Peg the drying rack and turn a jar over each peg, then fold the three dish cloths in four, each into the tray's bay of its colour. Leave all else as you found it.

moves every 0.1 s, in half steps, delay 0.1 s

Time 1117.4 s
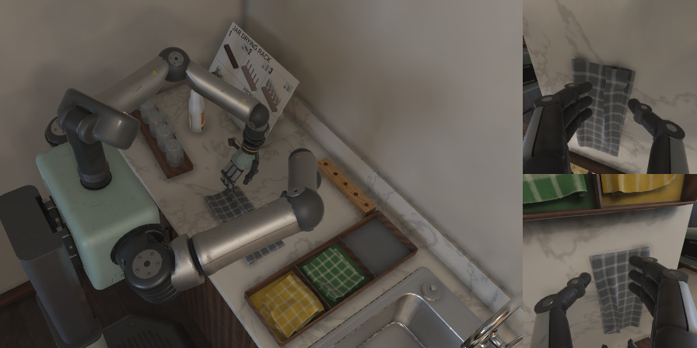C550 R538837467475596487420472447056t500462645i523536647m500536647r477536646e536731413 L504838516479596481580528553052t500536645i523466647m500466647r477466647e450734539

B496477450
B497480458
B498488473
hold
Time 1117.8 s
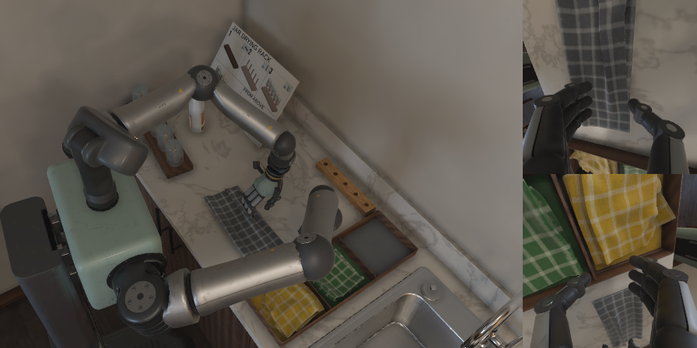C550 R549838437473596492413472458056t500462645i523536647m500536647r477536646e538731386 L521838491476596485587528542052t500536645i523466647m500466647r477466647e470734523

hold
hold
hold
hold
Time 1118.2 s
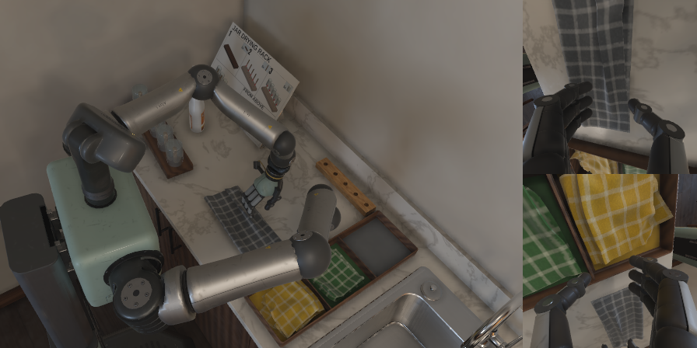C550 R547837439474596491413472459056t500462645i523536647m500536647r477536646e537731384 L520838493477596484587528541052t500536645i523466647m500466647r477466647e472734521

hold
hold
hold
hold
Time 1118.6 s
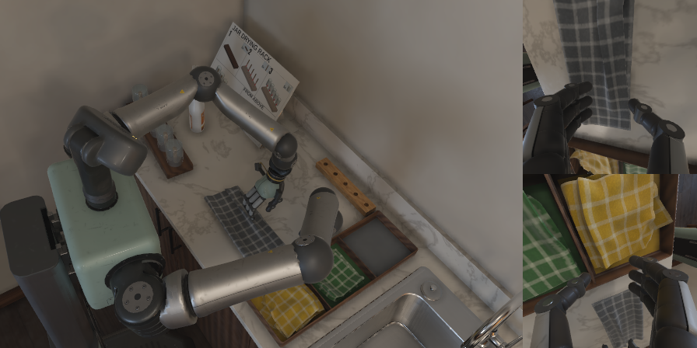C550 R548837437473596491413472459056t500462645i523536647m500536647r477536646e537731383 L521838491476596485587528541052t500536645i523466647m500466647r477466647e472734521

R490496501499508497500t500498500i500502500m500502500r500502500 L495500502499508497500t500503500i500497500m500496500r500497500
R484492500500516496500 L496502500499516497500t500506500i500493500m500493500r500493500
R478488499500524496500 L494502499500524496500t500510500i500490500m500490500r500490500
R473486499499532493500 L492504498499532493500t500509500i500491500m500491500r500491500
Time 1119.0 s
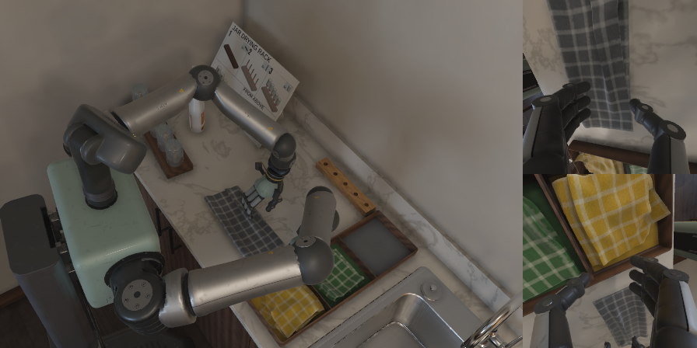C550 R545836438475597494408474469058t500461645i523538647m500537647r477537646e538731380 L520839492477596487591526531062t500540645i523461647m500461647r477461647e472734521

R468486500499536493500 L491506500499536493500
R467484502499536493500 L492506502499536493500
R469486503499534493500 L492504502498536492500m500499500
R469486503499534493500 L490504501497536494500
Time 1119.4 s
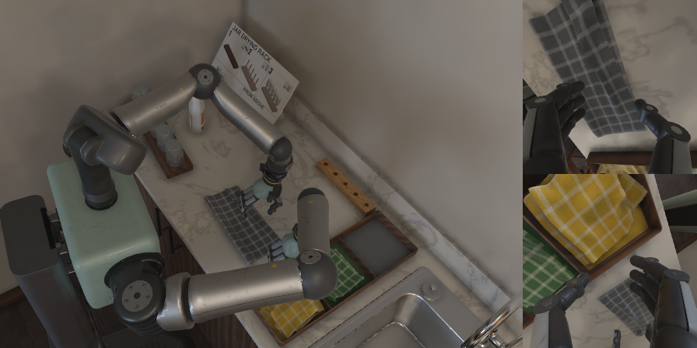C550 R540833439479598499403479492059t500461645i523538647m500537647r477537646e539732374 L519840492479597492597521508074t500546645i523455647m500455647r477455647e472732520

R469486503498534492500 L492506502499534493500
R469486503498536492500 L492506502499534493500e500510504
R467488502499536493500 L492504502499536493500
R468492505498536495500 L492506502499536493500
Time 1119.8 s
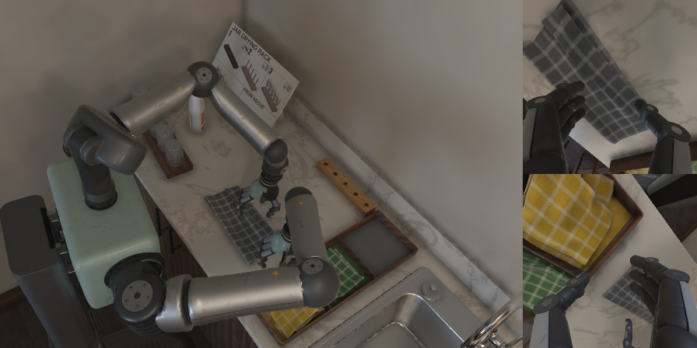C550 R533831439485599502403485518059t500461645i523538647m500537647r477537646e540732370 L518841493483598496597516481074t500546645i523455647m500455647r477455647e471731521

R468496505498536495500 L490506501498536492500
R468498505497534494500e499500511 L490506501498536492500e494504510
R467498506496536495500e498498515 L492504502499536493500e495514513
R468500507496536495500 L492504502499534493500
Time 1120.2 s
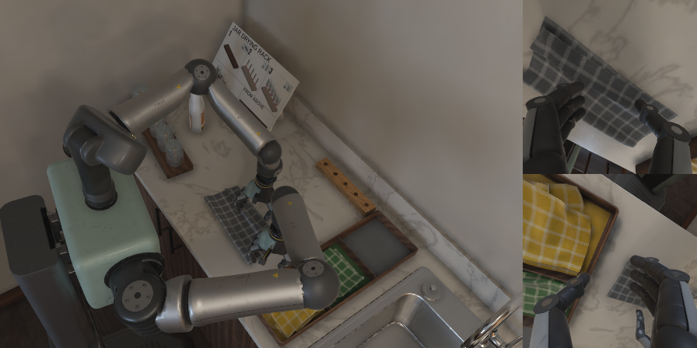C550 R527830441491599504411490544059t500461645i523538647m500537647r477537646e540732369 L517843493488599500589511455074t500546645i523455647m500455647r477455647e469731523

R469500506497536496500 L492506502498534492500
R468500505497536496500 L492506502499536493500
R468500505496534495500e496490528 L490506501498536495500e492504509
R469502506496534495500e491478532 L491504500497534494500e487512518
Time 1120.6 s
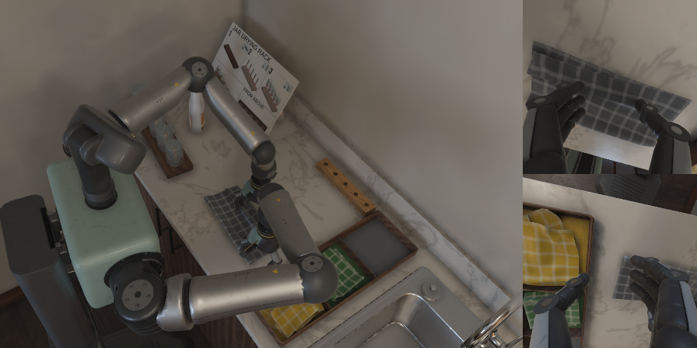C550 R520830442495600503428495570059t500461645i523538647m500537647r477537646e539732374 L515845494494600502571505430074t500547645i523455647m500455647r477455647e467731526

R471500507498530495500e492486526 L492504502499530493500e491514516
R476498505497526496500 L494504503500526496500
R483500502499520497500 L496502500499518497500
R489500499498514499500 L497500498499512497500
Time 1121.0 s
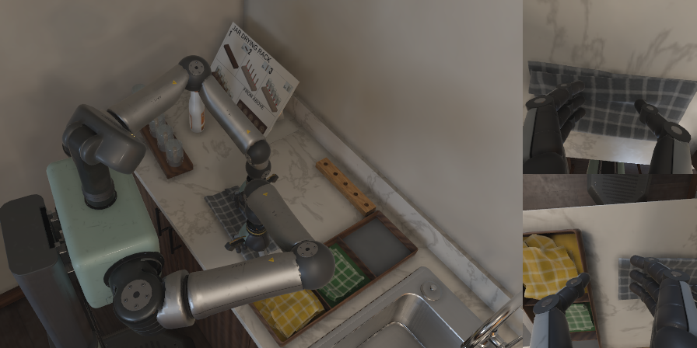C550 R515830444498600502442497582059t500461645i523538647m500537647r477537646e538730378 L514846495498600502558503418074t500546645i523455647m500455647r477455647e465733529

R492498498 L497500498499506497500
R496498500
L498498499500500500500
L498498499
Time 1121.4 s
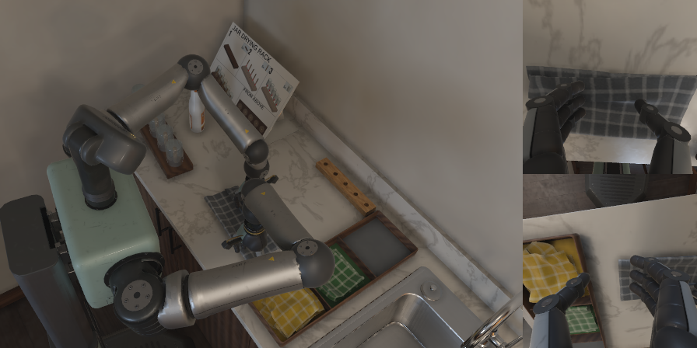C550 R514831444499600501446498584059t500461645i523538647m500537647r477537646e538730380 L514846495499600501554502416074t500547645i523455647m500455647r477455647e464732530

hold
hold
hold
R499498497 L499498497
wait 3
L498502499
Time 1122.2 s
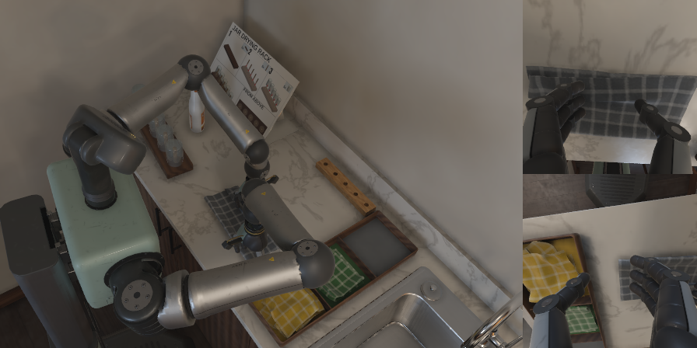C550 R514831444499600501446498584059t500461645i523538647m500537647r477537646e538730379 L514846495499600501554502416074t500547645i523455647m500455647r477455647e464732529

L499506497
L499512497
L499514497
L499514497
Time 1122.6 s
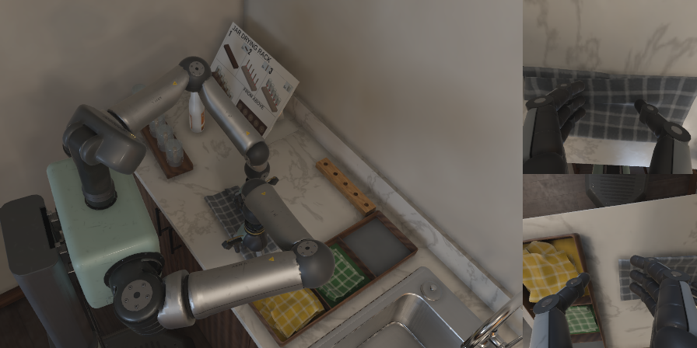C550 R514831444499600501446498584059t500461645i523538647m500537647r477537646e538730379 L515848494499600501554502416074t500547645i523455647m500455647r477455647e465734529

L497516496
L497514496
L499510497
L499506497
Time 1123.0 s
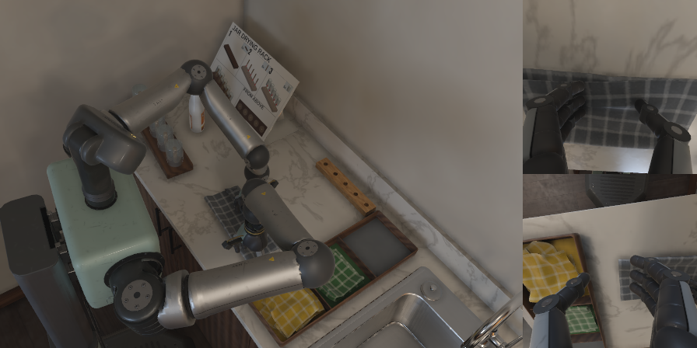C550 R514831444499600501446498584059t500461645i523538647m500537647r477537646e538730379 L515851494499600501554502416074t500546645i523455647m500455647r477455647e466736529

L498508499
R498500499
Li500501500
hold
hold
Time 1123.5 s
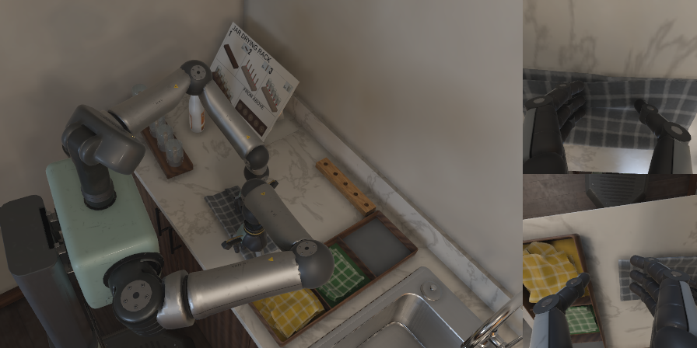C550 R514831443499600501446498584059t500461645i523538647m500537647r477537646e538730379 L515851494499600501554501416074t500546645i523454647m500455647r477455647e466736529

Lt500496501i500503500m500504500r500503500
Lt500495500i500505500m500505500r500505500
hold
Lt500495500i500505500m500505500r500505500
Lt500495500i500505500m500505500r500505500
Li500505500m500505500r500505500
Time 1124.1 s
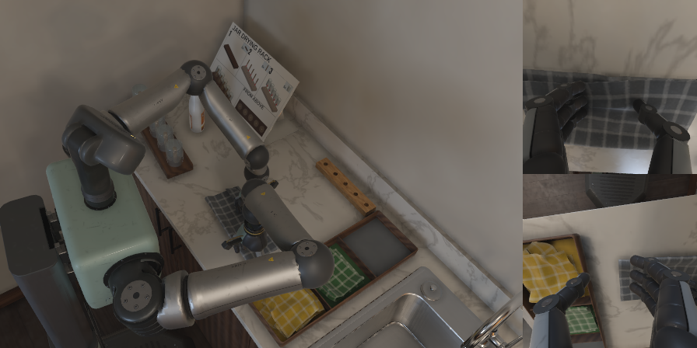C550 R514831443499600501446498584059t500461645i523538647m500537647r477537646e538730379 L515852494499600501554502416068t500544645i523457646m500459646r477458647e466736529

Lt500495500i500505500m500505500r500505500
Lt500495500i500505500m500505500r500505500
Lt500495500i500505500m500505500r500505500
Lt500495500i500505500m500505500r500505500
